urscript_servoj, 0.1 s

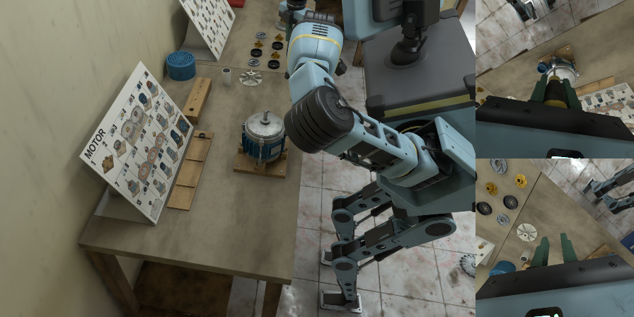R joints 147 71 -100 119 109 -103 -1, 396 -352 232, 0 0 -100, -77 64 0, 24. L joints 150 23 -89 115 121 -87 54, 349 40 287, 7 -4 -100, 62 79 1, 29. Torso joints 423. Base. Camera 374 877 927, 12 -66 -74, -98 -18 1
servoj([2.5570, 1.2392, -1.7409, 2.0685, 1.8978, -1.7911, -0.0251]) # right
rq_move(200) # right
servoj([2.6226, 0.4097, -1.5611, 2.0081, 2.1171, -1.5194, 0.9378]) # left
rq_move(188) # left
set_torso([0.423])
set_base([0.000, 0.000, 0.0000])

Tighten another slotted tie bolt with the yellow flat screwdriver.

servoj([2.5569, 1.2384, -1.7410, 2.0675, 1.8975, -1.7910, -0.0254]) # right
servoj([2.6155, 0.4086, -1.5655, 2.0084, 2.1106, -1.5160, 0.9368]) # left
rq_move(255) # left
set_base([0.000, 0.000, -0.0003])
